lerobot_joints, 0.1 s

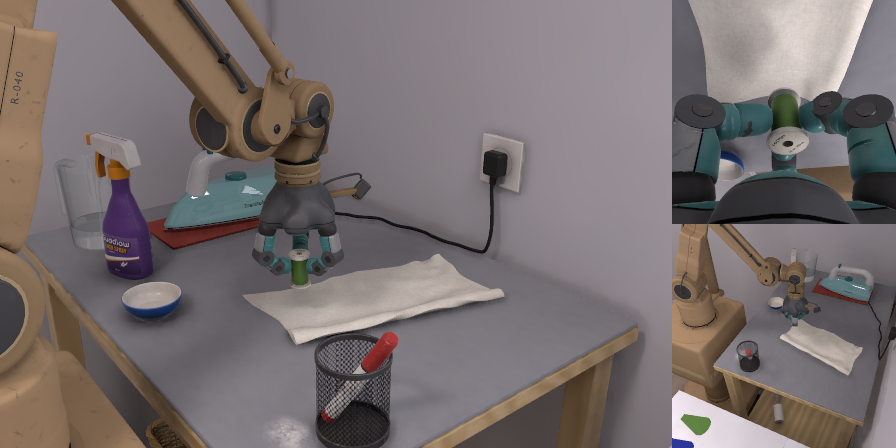R joints -14 20 139 0 90 142, 464 110 946, -1 0 -100, -62 -79 0, 24, tips 0 -21 109, 21 12 109, -20 11 110. Torso joints 80. Camera -31 -618 1355, 57 74 -37, 79 -61 0
{"j1.pos": -14.0, "j2.pos": 20.4, "j3.pos": 138.8, "j4.pos": 0.3, "j5.pos": 90.3, "j6.pos": 142.2, "grip.pos": 18, "thumb_x.pos": 0.0, "thumb_y.pos": -21.0, "thumb_z.pos": 108.8, "index_x.pos": 20.9, "index_y.pos": 12.0, "index_z.pos": 109.3, "middle_x.pos": -19.5, "middle_y.pos": 11.3, "middle_z.pos": 109.7, "t1.pos": 80.0}

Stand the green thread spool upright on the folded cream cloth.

{"j1.pos": -12.2, "j2.pos": 25.9, "j3.pos": 135.2, "j4.pos": 0.1, "j5.pos": 90.0, "j6.pos": 140.3, "grip.pos": 7, "thumb_x.pos": 0.0, "thumb_y.pos": -19.1, "thumb_z.pos": 107.6, "index_x.pos": 15.4, "index_y.pos": 9.1, "index_z.pos": 105.7, "middle_x.pos": -13.7, "middle_y.pos": 8.4, "middle_z.pos": 105.6, "t1.pos": 80.0}
